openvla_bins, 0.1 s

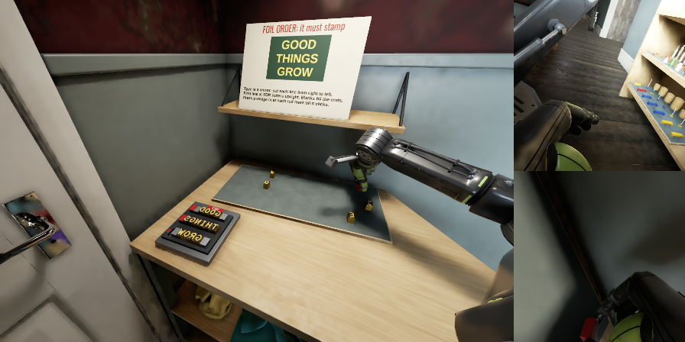R 349 46 659, 37 81 45, 7 -50 86, 9, tips 15 29 124, 16 62 125, 7 45 63, -10 41 57, -22 42 51. L -306 941 173, -18 90 -41, -96 -8 26, 96, tips 15 12 123, 21 -106 124, 4 -106 125, -13 -107 122, -28 -104 102. Base. Head -26 31. Camera 1299, 0 -86 -51

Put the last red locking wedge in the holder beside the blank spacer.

122 128 126 130 128 141 0 128 128 128 128 128 128 128 128 128 128 128 128 128 128 128 128 128 128 128 128 128 255 128 128 128 128 128 128 128 128 128 128 128 128 128 128 128 128 128 128 128 128
